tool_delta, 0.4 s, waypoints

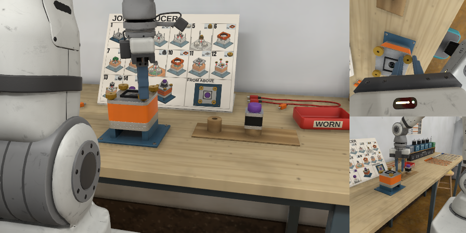R -72 209 716, 1 100 0, 16 -1 -99, 24. Base. Camera 334, 0 35 94, 100 1 0

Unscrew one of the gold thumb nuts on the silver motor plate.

R500499499501501423496
